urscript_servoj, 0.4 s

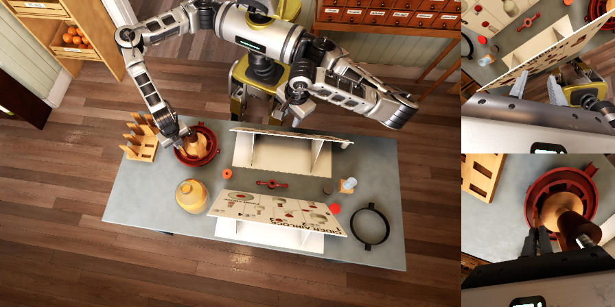R joints 99 30 -113 92 -83 71 -7, 474 -129 970, 1 0 -100, -91 40 -1, 8. L joints 108 65 -71 131 120 -111 51, 279 235 1182, 0 1 -100, -38 -93 -1, 40. Torso joints 478. Base. Camera 716 323 1922, -30 -24 -92, -50 86 -7
servoj([1.7353, 0.5191, -1.9736, 1.6045, -1.4400, 1.2475, -0.1182]) # right
rq_move(237) # right
servoj([1.8815, 1.1308, -1.2408, 2.2861, 2.0961, -1.9297, 0.8843]) # left
rq_move(163) # left
set_torso([0.478])
set_base([0.000, 0.000, 0.0000])

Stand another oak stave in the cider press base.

rq_move(200) # right
set_base([0.000, 0.000, -0.0002])
